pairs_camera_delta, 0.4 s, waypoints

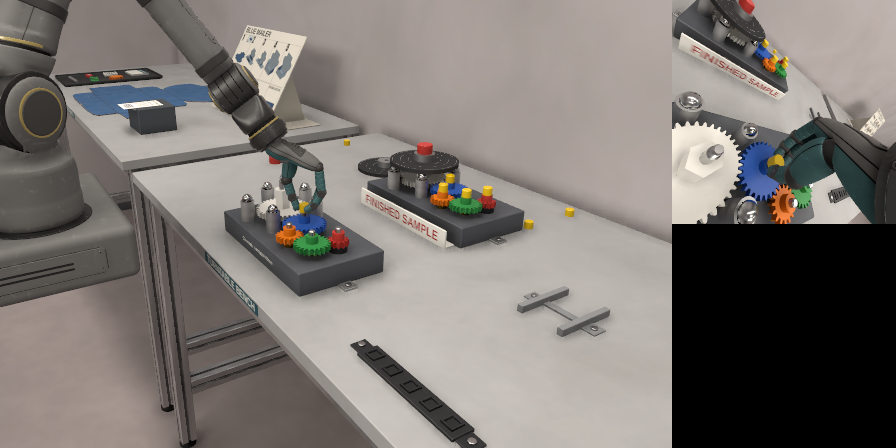R -53 -32 999, 0 94 34, 99 5 -12, 9, tips 13 27 104, 17 51 105, 3 47 105. Base. Camera 457, 0 -92 -40

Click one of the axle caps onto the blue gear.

position x=-1 y=+2 z=+1 rotation rx=+0.2 ry=+0.0 rz=+0.0 grip=-9 thumb thumb_x=+1 thumb_y=+13 thumb_z=-5 index index_x=+0 index_y=-7 index_z=-3 middle middle_x=+0 middle_y=-5 middle_z=-2 | base forward=+0 left=+0 turn_left=+0.0
